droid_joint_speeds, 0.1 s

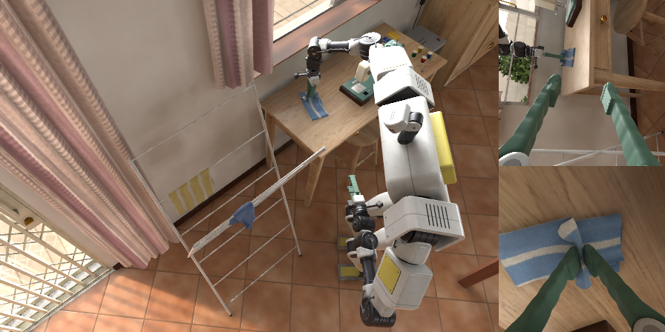R joints 66 80 -52 73 -76 0 60, 401 -715 807, -2 7 -100, 34 -94 -8, 3. L joints 41 39 -85 131 -2 -19 -69, 201 -85 882, 11 -96 -28, -12 26 -96, 61. Torso joints 438. Camera 554 772 2408, 8 -51 -85, -99 -10 -4

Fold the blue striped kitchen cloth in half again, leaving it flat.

[0.04, -0.01, -0.03, -0.03, -0.01, 0.00, -0.01, 0.99, 0.01, 0.00, 0.00, 0.00, -0.01, -0.01, 0.01, 0.51, -0.001]
